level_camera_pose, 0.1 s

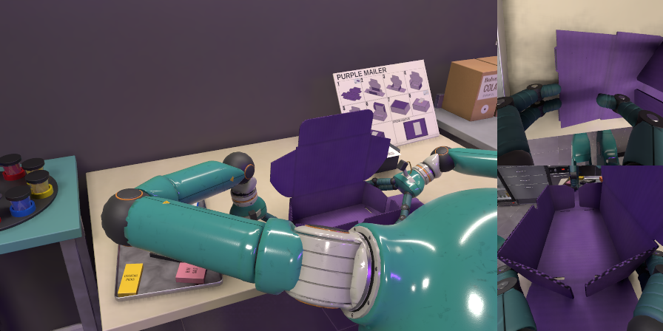R 344 675 989, -82 47 -31, -36 -1 93, 126, tips 0 -91 134, 12 88 137, -12 85 139. L 14 691 847, 17 98 7, 91 -18 37, 47, tips 0 31 129, 12 -33 132, -12 -33 132. Base. Camera 713, 0 48 88, 100 1 0
R586669497418547469464499593126t500500500i500500500m500500500 L503673462517598507591482537047t500500500i500500500m500500500 B500500500

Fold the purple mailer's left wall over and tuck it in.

R585669497418547468464500593126t500504502i500495503m500495503 L506670463518598507591481536031t500501500i500509497m500509497
